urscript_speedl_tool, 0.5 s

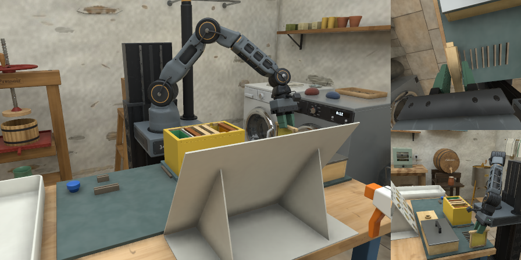R 360 322 1122, 14 94 -31, -91 0 -41, 26. Base. Camera 441, 0 29 96, 100 1 0

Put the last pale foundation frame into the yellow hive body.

speedl(in_tool([0.004, 0.000, -0.011, 0.00, 0.00, 0.00]), a=5)
rq_move(254)
set_base([0.000, 0.000, 0.000])
